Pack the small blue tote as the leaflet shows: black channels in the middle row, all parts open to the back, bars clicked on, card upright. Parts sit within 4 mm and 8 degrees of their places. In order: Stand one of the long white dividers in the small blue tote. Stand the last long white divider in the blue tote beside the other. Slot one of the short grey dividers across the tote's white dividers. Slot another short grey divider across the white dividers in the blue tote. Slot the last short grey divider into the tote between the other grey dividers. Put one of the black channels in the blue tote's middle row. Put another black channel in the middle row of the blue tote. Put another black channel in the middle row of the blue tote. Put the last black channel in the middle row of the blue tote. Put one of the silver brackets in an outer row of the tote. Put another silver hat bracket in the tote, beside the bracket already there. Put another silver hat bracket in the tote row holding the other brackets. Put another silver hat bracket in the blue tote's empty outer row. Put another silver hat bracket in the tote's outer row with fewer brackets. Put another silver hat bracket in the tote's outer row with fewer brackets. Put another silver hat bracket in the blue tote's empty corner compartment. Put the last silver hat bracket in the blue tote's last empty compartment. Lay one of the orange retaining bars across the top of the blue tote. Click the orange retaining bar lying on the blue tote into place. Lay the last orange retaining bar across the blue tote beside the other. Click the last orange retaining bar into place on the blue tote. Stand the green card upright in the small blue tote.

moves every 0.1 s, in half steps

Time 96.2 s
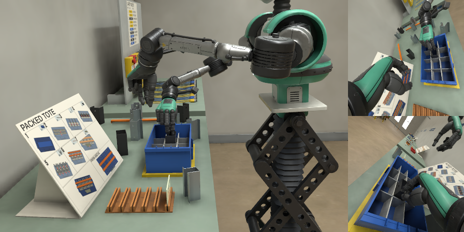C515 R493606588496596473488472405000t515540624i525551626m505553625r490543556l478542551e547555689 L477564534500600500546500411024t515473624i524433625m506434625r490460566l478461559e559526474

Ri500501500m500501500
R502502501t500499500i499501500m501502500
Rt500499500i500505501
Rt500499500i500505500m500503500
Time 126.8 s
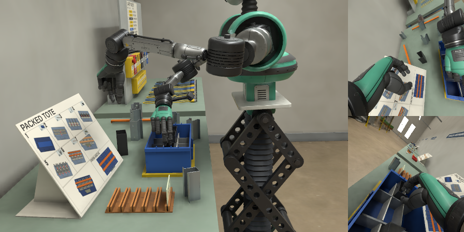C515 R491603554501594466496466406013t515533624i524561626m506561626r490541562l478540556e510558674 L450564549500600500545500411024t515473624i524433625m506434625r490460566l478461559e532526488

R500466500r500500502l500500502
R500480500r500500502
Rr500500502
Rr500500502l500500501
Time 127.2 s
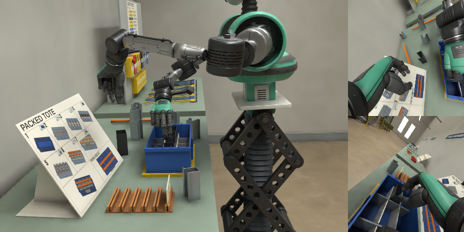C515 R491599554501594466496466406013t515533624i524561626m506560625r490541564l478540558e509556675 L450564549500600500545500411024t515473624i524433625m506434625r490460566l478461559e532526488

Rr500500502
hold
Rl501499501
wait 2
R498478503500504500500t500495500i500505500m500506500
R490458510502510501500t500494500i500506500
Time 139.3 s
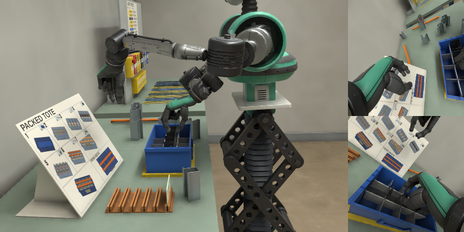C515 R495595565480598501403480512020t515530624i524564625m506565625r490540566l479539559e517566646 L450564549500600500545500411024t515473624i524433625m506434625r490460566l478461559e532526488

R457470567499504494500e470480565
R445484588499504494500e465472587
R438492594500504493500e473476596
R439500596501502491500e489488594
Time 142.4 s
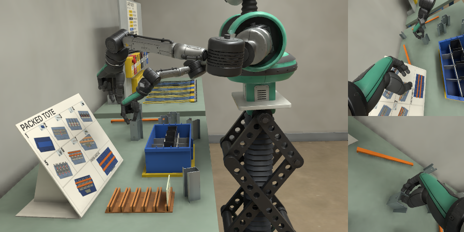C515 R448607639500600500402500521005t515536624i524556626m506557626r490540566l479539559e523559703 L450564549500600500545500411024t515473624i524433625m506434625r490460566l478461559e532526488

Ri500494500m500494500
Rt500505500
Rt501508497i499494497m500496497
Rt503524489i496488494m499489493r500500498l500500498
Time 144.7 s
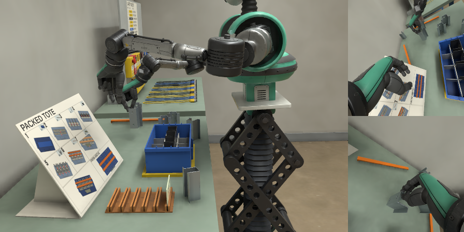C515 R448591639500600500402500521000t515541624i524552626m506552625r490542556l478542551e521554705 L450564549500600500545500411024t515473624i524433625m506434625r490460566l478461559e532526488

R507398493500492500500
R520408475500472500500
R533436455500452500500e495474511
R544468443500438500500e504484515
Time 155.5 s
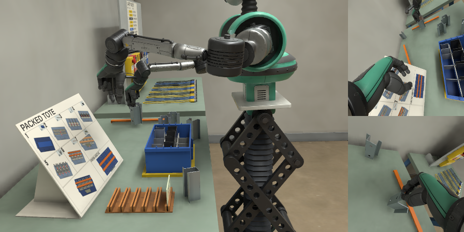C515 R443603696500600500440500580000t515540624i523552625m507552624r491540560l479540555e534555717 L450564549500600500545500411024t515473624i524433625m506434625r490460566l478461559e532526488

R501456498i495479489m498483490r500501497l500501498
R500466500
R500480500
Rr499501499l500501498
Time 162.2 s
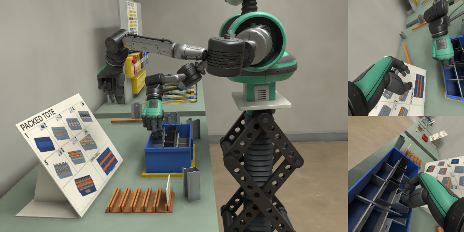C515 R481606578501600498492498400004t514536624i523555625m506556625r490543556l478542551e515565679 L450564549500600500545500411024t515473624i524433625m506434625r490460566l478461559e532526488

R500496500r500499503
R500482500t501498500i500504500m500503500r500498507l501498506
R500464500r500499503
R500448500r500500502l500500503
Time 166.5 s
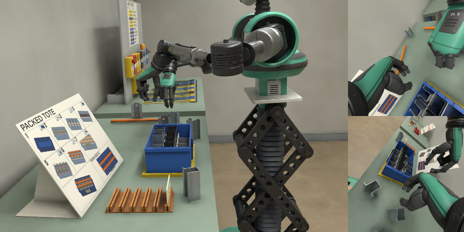C515 R492589641500600498476498403024t515527624i523566625m506567625r490540566l479540559e543557731 L474577610500600500587500451024t515473624i524433625m506434625r490460566l478461559e538531521

R480492615503512499500 L516536608499450502500
R480494615503514499500 L518536609500450500500
R480494615502514501500 L518538609500448500500
R480494615500514500500 L519538607500448500500
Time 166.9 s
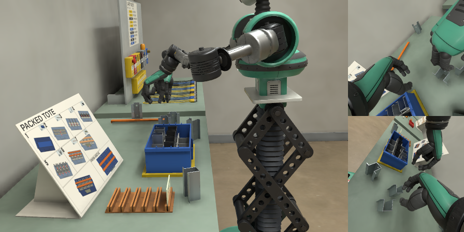C515 R488588664500600499467499406024t515527624i523566625m506567625r490540566l479540559e553552743 L477584631500600500599500484024t515473624i524433625m506434625r490460566l478461559e523537540

R480492615500512500500 L520540606500450500500e448530636
R480494615501512498500 L518548597500454500500e464530630
R480494615503514499500e540464534 L513554584499460502500e480532617
R480494615503514499500 L509556554498472499500e495532581
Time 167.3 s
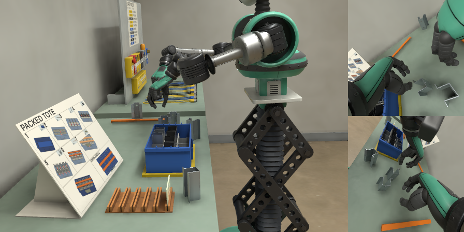C515 R484587687500600499458499409024t515527624i523566625m506567625r490540566l479540559e562546751 L480594650500600499599500514024t515473624i524433625m506434625r490460566l478461559e515543566

R480492615502514501500 L506550526500486500500e503524541
R481492613500514500500 L503530507
R482494611501514498500
R482494609503512499500 L498500499
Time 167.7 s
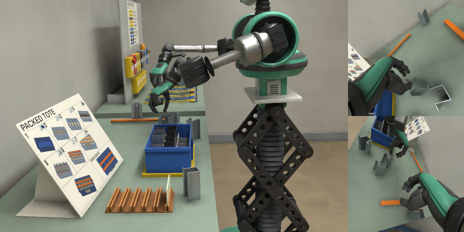C515 R480586710500600499450499413024t515527624i523566625m506567625r490540566l479540559e569541755 L481599652500600499598500518024t515473624i524433625m506434625r490460566l478461559e515547571

R481496599503510499500
R487496576502508501500
R491496549500506500500
R496498524
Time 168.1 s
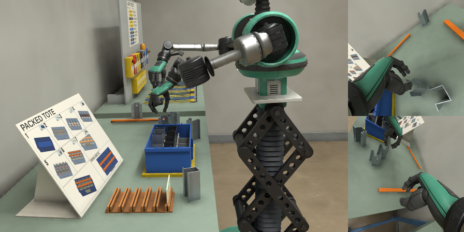C515 R477585724500600500446500416024t515527624i523566625m506567625r490540566l479540559e570539756 L480599652500600499598500518024t515473624i524433625m506434625r490460566l478461559e515547571

hold
hold
R500498500
hold
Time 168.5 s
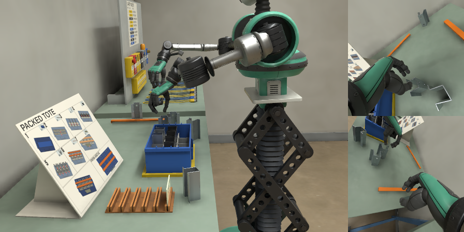C515 R477585724500600500446500416024t515527624i523566625m506567625r490540566l479540559e570539756 L480599652500600499598500518024t515473624i524433625m506434625r490460566l478461559e516547571

L501508498t500495500i500504500m500505500
L499522497500502500500
R501500498 L499534497498504499500i500505500m500505500
L499540497t500496500i500505500m500505500
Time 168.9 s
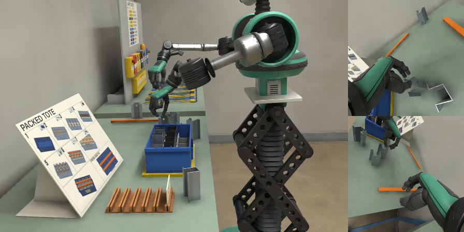C515 R477585724500600500446500416024t515527624i523566625m506567625r490540566l479540559e570539756 L480604651501600499599500516015t515468624i524438625m506439625r490460566l478461559e516548571

L501534498i500505500m500505500
Lt500497500i500505500m500505500
Lt500496500i500505500m500505500
Li500505500m500505500
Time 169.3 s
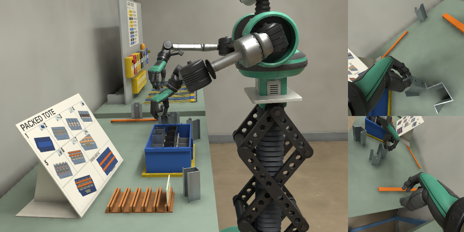C515 R477585724500600500446500416024t515527624i523566625m506567625r490540566l479540559e570539756 L480607651501600499599500516004t515464624i524444625m506445626r490460566l478461559e517550571

Lt500496500i500505500m500505500
L500500500t500496500i500505500m500501500
Lt500499500i499501500m500502499
Lt501485494i498507496m499508495r500500499l501500499
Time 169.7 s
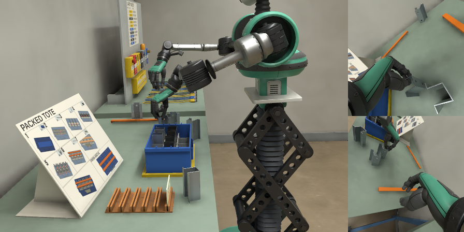C515 R477585724500600500445500416024t515527624i523566625m506567625r490540566l479540559e570539756 L480607651501600499599500516001t515463625i524447626m507447626r490460566l478461559e517550571

Lt504470485i496514493m498515491r500500497l501500497
Lt505462478i495519490m498520488
L500490500r500500497
L500476500i495519490r500500497l501500498
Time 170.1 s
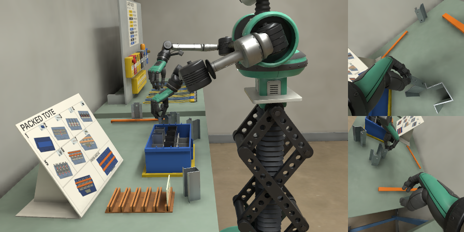C515 R477585724500600500445500416024t515527624i523566625m506567625r490540566l479540559e570539756 L480607651501600499599500516000t515460623i524448625m506448625r490460562l479460557e517550571

L500462500l501499498
L500454500r500500497l500500498
L502454501i496520490r500499497l500500498e491478499
L502462501e493480500
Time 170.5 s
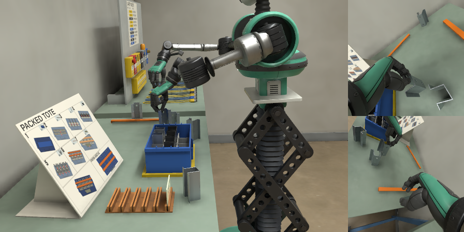C515 R477585724500600500446500416024t515527624i523566625m506567625r490540566l479540559e570539756 L480598651500600499599500516000t515460623i523448625m506449625r490460559l479460554e516547570

L502474501r500499498l500499498e496486499
L500486500500500500500
hold
Lr500499499l500499498
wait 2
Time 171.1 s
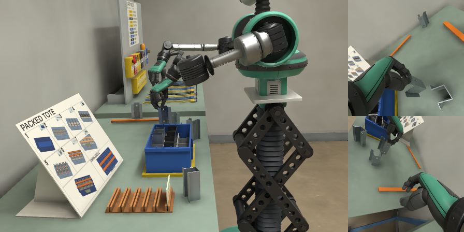C515 R477585724500600500445500416024t515527624i523566625m506567625r490540566l479540559e570539756 L480596651500600499599500516000t515460623i523448625m506449625r490458557l478458551e515545570

Lr499499499
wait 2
L500474500
L501446498
L501412496500502500500
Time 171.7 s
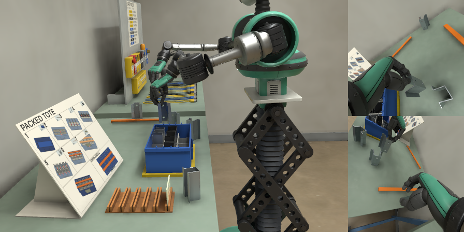C515 R477585724500600500446500416024t515527624i523566625m506567625r490540566l479540559e570539756 L480589651500600499599500516000t515460623i523448625m506449625r490458556l478458551e515543570

L501400484500508500500e490456479
L499410451500526500500e500456432
L500436415500544500500e520468383
L499466388500558500500e546478345
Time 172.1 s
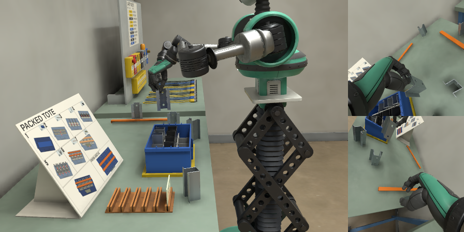C515 R477585724500600500445500416024t515527624i523566625m506567625r490540566l479540559e570539756 L480574640500600499600500495000t515460623i523448625m506449625r490458556l478458551e515536558

L500486376502564501500
L499498374502566501500
L501500375500566500500
L500500376500566500500
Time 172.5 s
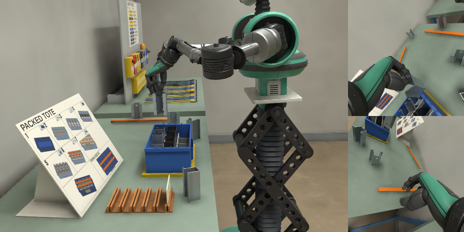C515 R477585724500600500445500416024t515527624i523566625m506567625r490540566l479540559e570539756 L480573615499600499588501452000t515460623i523448625m506449625r490458556l478458551e532533528

L500500376500566500500
L498500375501566498500
L496500374503564499500
L496500374503564499500
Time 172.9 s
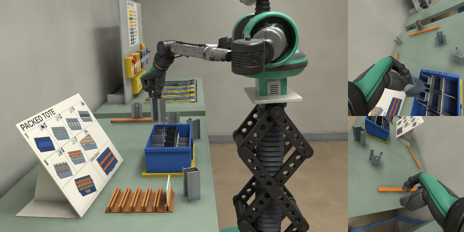C515 R477585724500600500445500416024t515527624i523566625m506567625r490540566l479540559e570539756 L480573591499600501558501419000t515460623i523448625m506449625r490458556l478458551e551529512

L498500375501566498500
L498498375501566498500
L500500376501566498500
L500506379501564498500e493498503
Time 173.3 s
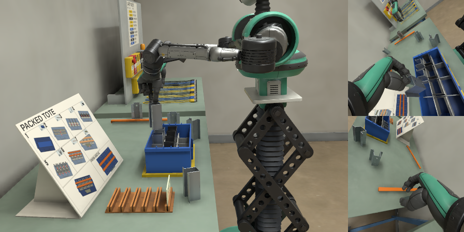C515 R477585724500600500445500416024t515527624i523566625m506567625r490540566l479540559e570539756 L480573567499600502517502401000t515460623i523448625m506449625r490458556l478458551e558528509

L501512389501560498500
L499524417501546498500
L499534451499528497500
L501526481
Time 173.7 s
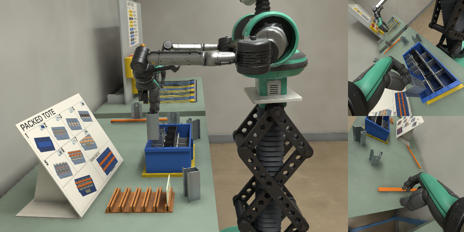C515 R477585724500600500445500416024t515527624i523566625m506567625r490540566l479540559e570539756 L480578552500600504489504401000t515460623i523448625m506449625r490458556l478458551e555529511

L502512494497504498500
hold
hold
hold
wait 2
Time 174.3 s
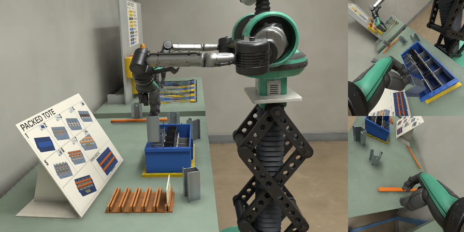C515 R477585724500600500445500416024t515527624i523566625m506567625r490540566l479540559e570539756 L480579552501600502488503401000t515460623i523448625m506449625r490458556l478458551e554529511

L499518502
L499540502502500501500
L500560500
L498566499
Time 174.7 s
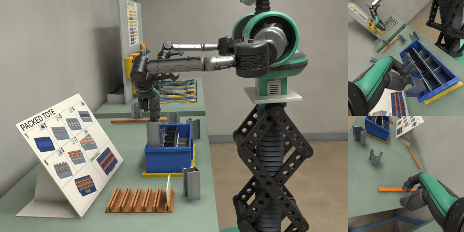C515 R477585724500600500446500416024t515527624i523566625m506567625r490540566l479540559e570539756 L480586552500600503489503401000t515460623i523448625m506449625r490458556l478458551e554531511

L500568500
L500568500
L500560500
L501552498t504464479r500499500
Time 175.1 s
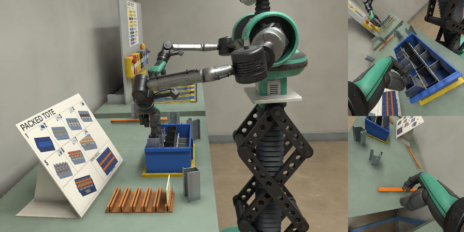C515 R477585724500600500446500416024t515527624i523566625m506567625r490540566l479540559e570539756 L480599552501600503488504401000t515460623i523448625m506449625r490458556l478458551e553535513

L500538500
L502528501e493500503
L500512500e494496501
hold
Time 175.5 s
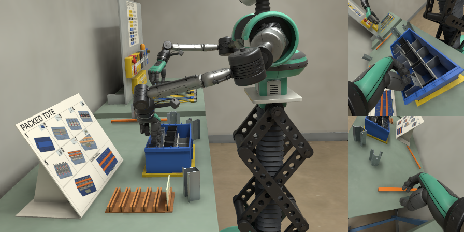C515 R477585724500600500445500416024t515527624i523566625m506567625r490540566l479540559e570539756 L480606552501600503488503401000t515460623i523448625m506449625r490457556l478458551e551536513

hold
L502498501
hold
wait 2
L500500500t501480492i498510496m499510495
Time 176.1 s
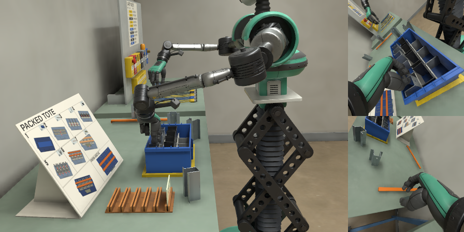C515 R477585724500600500445500416024t515527624i523566625m506567625r490540566l479540559e570539756 L480606552500600503488503401000t515460623i523448625m506449625r490457556l478458551e552536513

Lt501500500i500501500m500501500
L500500500t500501500i500499500m500499500
Lt500501500i499498500m501498500
Lt500501499i500498499m500498499
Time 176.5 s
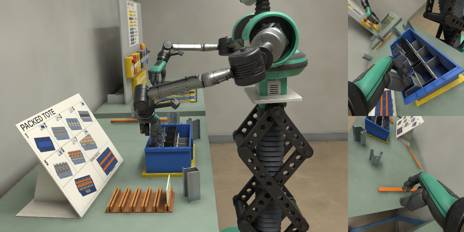C515 R477585724500600500445500416024t515527624i523566625m506567625r490540566l479540559e570539756 L480606552500600503488503401002t515463624i523446625m506446626r490457556l478458551e551536513

Lt500502499i500497499m500498499
Lt500505500i500495500m500494500r500502503l500501503
L500496500r500501503
L500482500t500502501i500497501r500502506l501502506
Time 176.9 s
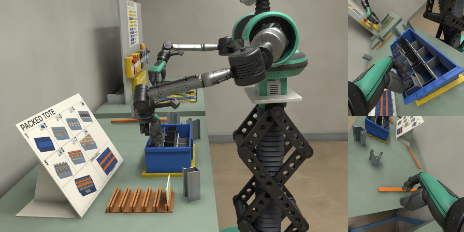C515 R477585724500600500445500416024t515527624i523566625m506567625r490540566l479540559e570539756 L480606552500600503488503401011t515467624i523441625m506441625r490458559l478459553e551536513

L500466500i500498500m500498500r500500504l501501503
L500460500
L503466499r500500502l500500502
L502480501r500500502
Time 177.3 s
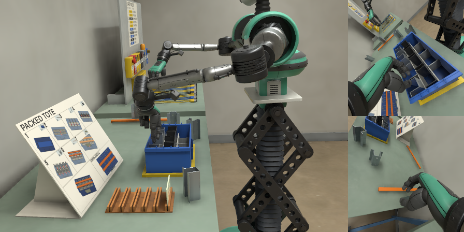C515 R477585724500600500446500416024t515527624i523566625m506567625r490540566l479540559e570539756 L480599552500600503488503401012t515467624i523440625m506440625r490459563l478460557e553534512

Lr500500502
Lr500500502l500500502
hold
Lr500501501l501500501
Lr500501501
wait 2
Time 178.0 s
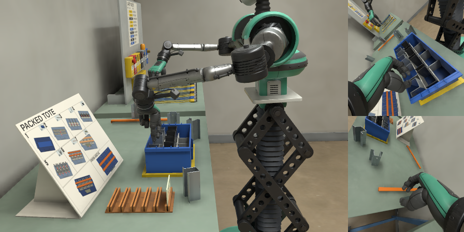C515 R477585724500600500446500416024t515527624i523566625m506567625r490540566l479540559e570539756 L480598552500600503488503401012t515467624i523440625m506440625r490460566l479461559e553534512

L505478493500498500500t500506500i500494500m500494500
L511458481500496500500
L527458450498490499500
L543476423498484499500
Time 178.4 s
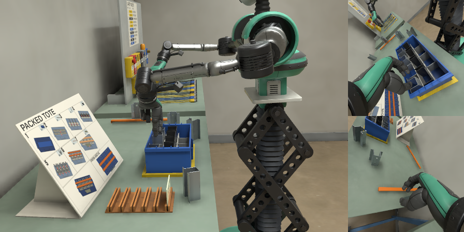C515 R477585724500600500446500416024t515527624i523566625m506567625r490540566l479540559e570539756 L483592546501600502493503400024t515472624i523434625m506434625r490460566l479461559e557531510

L557490403498478499500
L558496397497478501500
L558500397497478501500
L557500396498478499500
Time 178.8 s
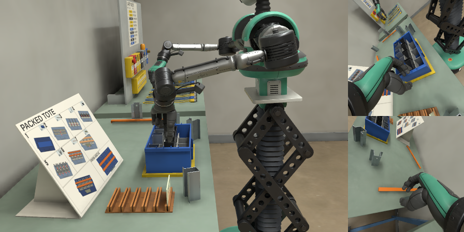C515 R477585724500600500445500416024t515527624i523566625m506567625r490540566l479540559e570539756 L495591526500600501509501400024t515473624i523434625m506434625r490460566l479461559e571524505

L557498396498478499500
L557500399498478499500
L555508402498478499500
L548520412498482499500
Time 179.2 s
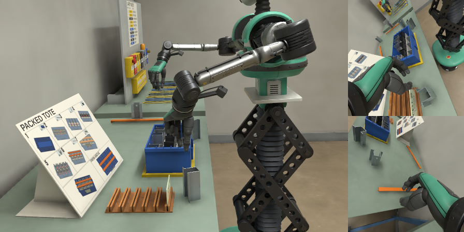C515 R477585724500600500445500416024t515527624i523566625m506567625r490540566l479540559e570539756 L506592505500600501524501403024t515473624i523434625m506434625r490460566l479461559e582518504

L533536440498488499500
L516544472498494499500
L505532493
hold
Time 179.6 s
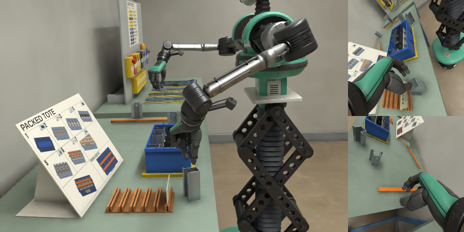C515 R477585724500600500445500416024t515527624i523566625m506567625r490540566l479540559e570539756 L509599500501600500528500404024t515473624i523434625m506434625r490460566l479461559e582518504

hold
hold
hold
hold
hold
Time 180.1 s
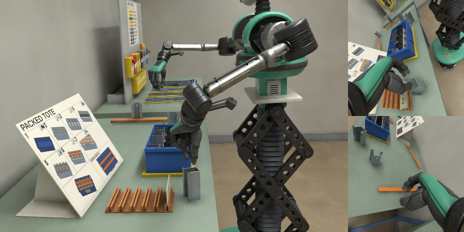C515 R477585724500600500446500416024t515527624i523566625m506567625r490540566l479540559e570539756 L509599500501600500528500404024t515473624i523434625m506434625r490460566l479461559e582518504

L498516503t500495500i500504500m500505500
L498532503
L498542503500502500500t500495500i500504500m500505500
L497538501t500496500i500504500m500505500
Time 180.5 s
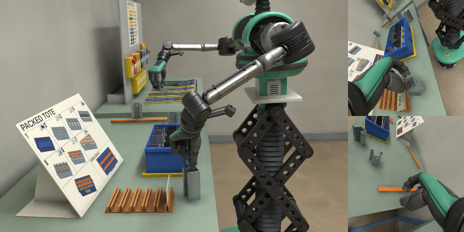C515 R477585724500600500445500416024t515527624i523566625m506567625r490540566l479540559e570539756 L509605500501600500527500404014t515468624i523438625m506439625r490460566l479461559e580520504

L500526500t500496500i500504500m500505500
Lt500496500i500504500m500505500
Lt500496500i500504500m500505500
Lt500496500i500504500m500505500
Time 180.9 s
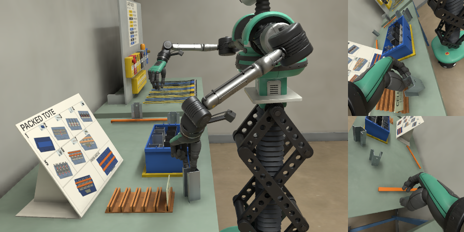C515 R477585724500600500446500416024t515527624i523566625m506567625r490540566l479540559e570539756 L509607500501600500527500404004t515463624i523443625m506445626r490460566l479461559e579521504

Lt500496500i500505500m500505500
Lt500495500i500505500m500501499
Lt500500499i500505500m500500499
Lt501485494i499506497m500509495r500500499l500500499
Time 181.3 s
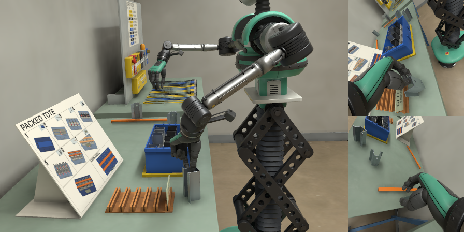C515 R477585724500600500445500416024t515527624i523566625m506567625r490540566l479540559e570539756 L509607500501600500527500404001t515462625i524447626m506446625r490460566l479461559e579521504

L500500500t503471485i497513493m499516491r500500497l500500497
L500498500t506460477i495518490m498520488
L500484500r500500497
L500468500i495517491m499519489r500500497l501499498
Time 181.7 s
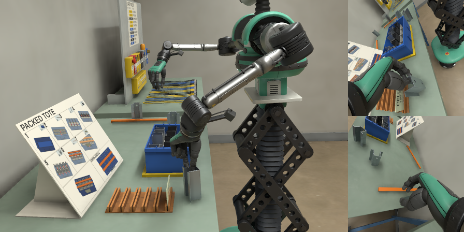C515 R477585724500600500446500416024t515527624i523566625m506567625r490540566l479540559e570539756 L509606500501600500527500404000t515459624i525448625m506448625r490460562l479460556e579521504

L499456502l501499498
L500454500r500500497l501499498
L500458500r500499497l500500498
L500466500
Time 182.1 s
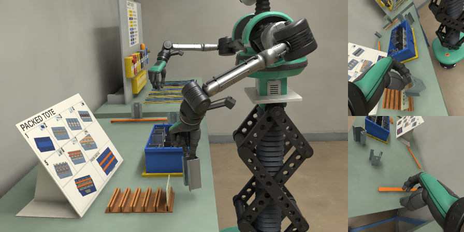C515 R477585724500600500446500416024t515527624i523566625m506567625r490540566l479540559e570539756 L509598500500600500527500404000t516459624i524447625m507448625r490459559l479459554e582518504

L500480500r500499497l500500498
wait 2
Lr500499499l500499499
hold
L502498501
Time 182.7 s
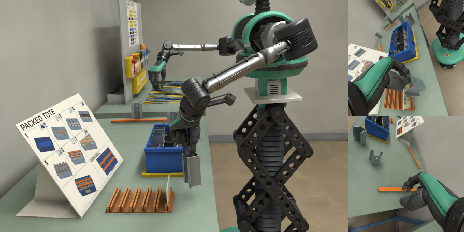C515 R477585724500600500446500416024t515527624i523566625m506567625r490540566l479540559e570539756 L509596500500600500527500404000t516459624i524447625m507448625r490458556l478458551e582518504

hold
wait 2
L500478500
L500454500e513496499
L499424502e522492500
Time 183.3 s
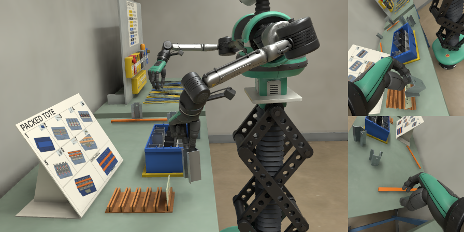C515 R477585724500600500446500416024t515527624i523566625m506567625r490540566l479540559e570539756 L509591500501600500527500404000t516459624i524447625m507448625r490458556l478458551e584517504

L500408507
L499408526500504500500
L497422551502510501500
L494454580502518501500
